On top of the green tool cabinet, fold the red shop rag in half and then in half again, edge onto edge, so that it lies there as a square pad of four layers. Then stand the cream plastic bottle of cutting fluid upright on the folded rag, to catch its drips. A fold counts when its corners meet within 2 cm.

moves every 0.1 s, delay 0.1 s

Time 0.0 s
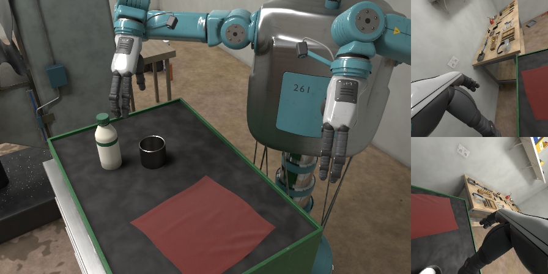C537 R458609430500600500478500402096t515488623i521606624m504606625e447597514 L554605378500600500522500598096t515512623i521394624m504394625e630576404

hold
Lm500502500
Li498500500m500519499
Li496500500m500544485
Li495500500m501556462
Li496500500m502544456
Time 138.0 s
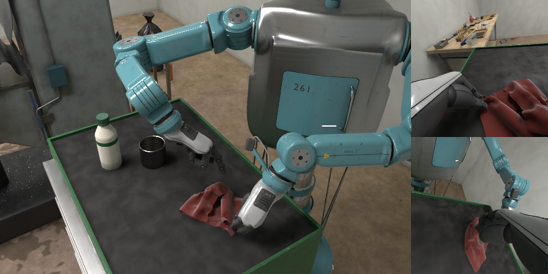C537 R494650415499600500596501471000t533578594i529610622m505541564e449609486 L517667388467589530536483592000t515458626i516446626m506455563e615618409

R499500499
hold
hold
Rt500493508i498500500m500500501
Rt497472524i493498501m501500503
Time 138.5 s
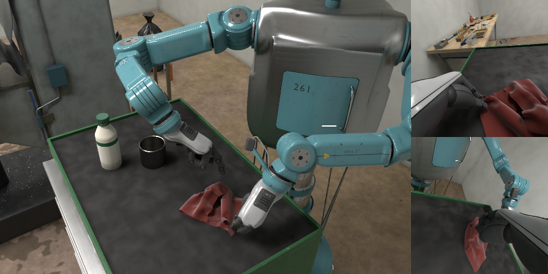C537 R494650415499600500596501471000t533578594i529610622m505541564e449609486 L517667388467589530536483592000t515458626i516446626m506455563e615618409

Rt491443532i491497502m501502507
Rt485421522i492496502m501501507
Rt487439509i493497501m500501506
Rt490459498i495498501m500502505
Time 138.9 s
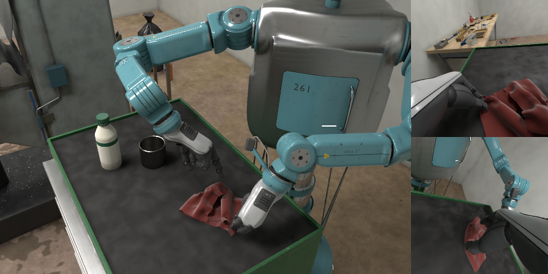C537 R494650415499600500596501471043t523516627i520607624m506542571e449609486 L517667388467589530536483592000t515458626i516446626m506455563e615618409

Rt495482496
hold
Rt498503500i499497501
R501501498t499511501i499493501
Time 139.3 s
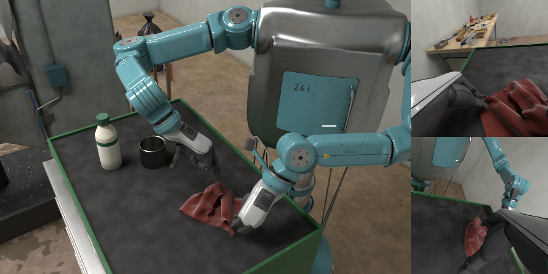C537 R494650415499600500596501471070t516489623i516604624m506544574e449609486 L517667388467589530536483592000t515458626i516446626m506455563e615618409

R502501496t500514501i500488501
R503502493499500499500t500511500i500488500
R503502492499500498500t500508500i500489500
R503502492t500509500i500488500
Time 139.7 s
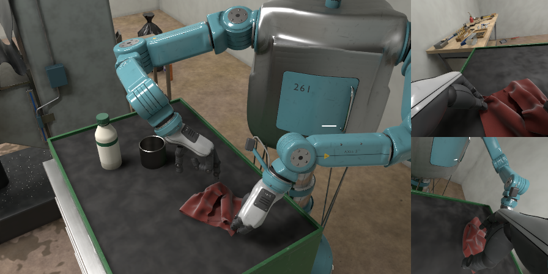C537 R495650413500600499596500471049t515504625i515591625m506544574e450610484 L517667388467589530536483592000t515458626i516446626m506455563e615618409

R504502492500500498500t500513500i500487500
R503502492t500512500i500488500
R503503492499501499500t500510500i500488500
R504503492499501499500t500509500i500490500
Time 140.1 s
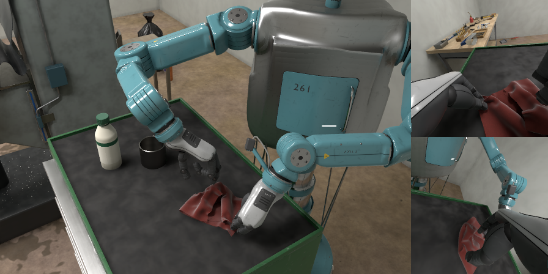C537 R496651410503600499596497471029t515516625i515577625m506544574e451611482 L517667388467589530536483592000t515458626i516446626m506455563e615618409

R504504492500500498500t500508500i500495500e502500494
R503505492t500499500i500498500
R503505492499500499500t500504499i500493499m500500498
R503505493t500500499i500499500m500500499
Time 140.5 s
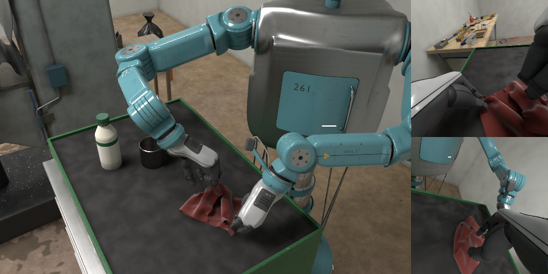C537 R498653407505600499596495471020t515522625i515570625m506544574e452612479 L517667388467589530536483592000t515458626i516446626m506455563e615618409

R503505493t500506499i500495499
R503506493t500501500i500502500m500500501
R503507494t500502500i500497500
R503508495t501506499i501494499m500500498
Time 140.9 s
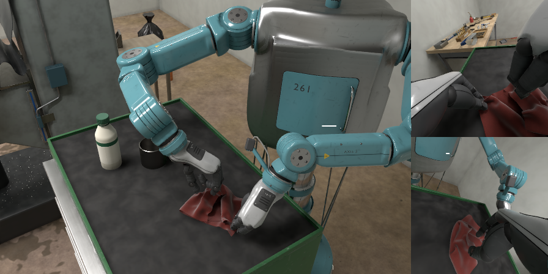C537 R500655404505600498596495471014t515526624i516567625m506543574e453613476 L517667388467589530536483592000t515458626i516446626m506455563e615618409

R503507494t500500501i500501500m500500501
R503506495m500500501
R502505496
R501505497
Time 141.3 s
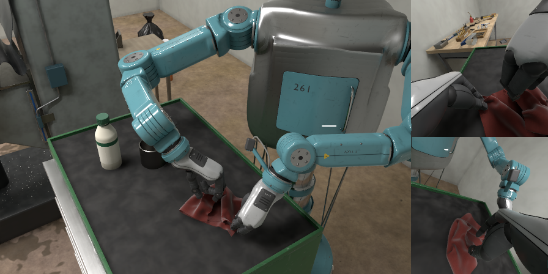C537 R501658402505600498596495471014t515526625i516567625m506543574e455615474 L517667388467589530536483592000t515458626i516446626m506455563e615618409

R501504497
hold
hold
hold
R500503498
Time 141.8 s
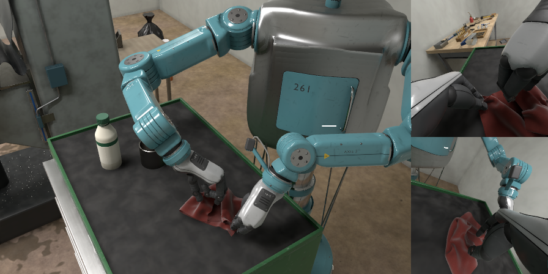C537 R501659401505600498596495471015t515526625i516568625m506544574e455616473 L517667388467589530536483592000t515458626i516446626m506455563e615618409

R500507497501500501500
R500509498
R500509499
R500509500
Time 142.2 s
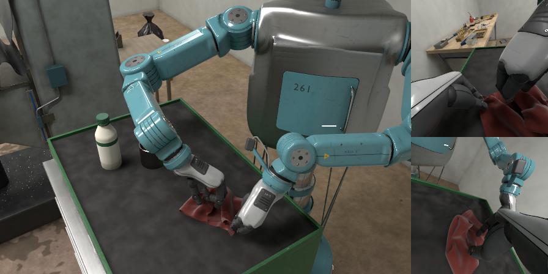C537 R501662400504600499596496471015t515526625i516568625m506544574e456617472 L517667388467589530536483592000t515458626i516446626m506455563e615618409

R500508500
R500507500
R499507500
R499505499
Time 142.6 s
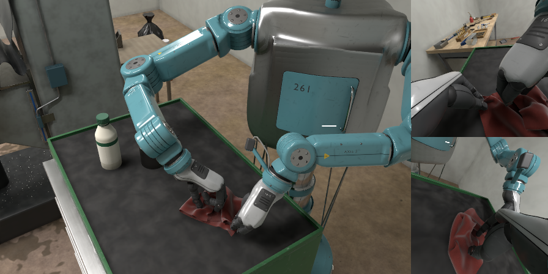C537 R501665400504600499596496471015t515526625i516568625m506544574e456618473 L517667388467589530536483592000t515458626i516446626m506455563e615618409

R500503499
hold
Rt500500499
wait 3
R499501500501500503500t500504500i500497500
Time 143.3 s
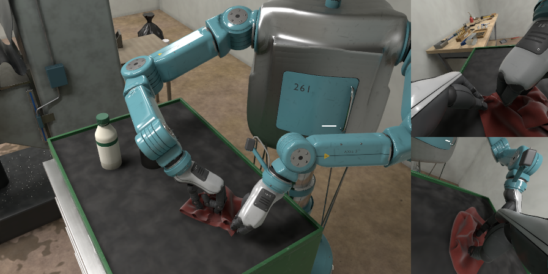C537 R501666400504600499596496471015t515525624i516568625m506544574e456618473 L517667388467589530536483592000t515458626i516446626m506455563e615618409

R498502500501500505500
R498502501501500505500i500497500
R497501501502500505500t500503500i500496500
R497501501502500504500t500503500
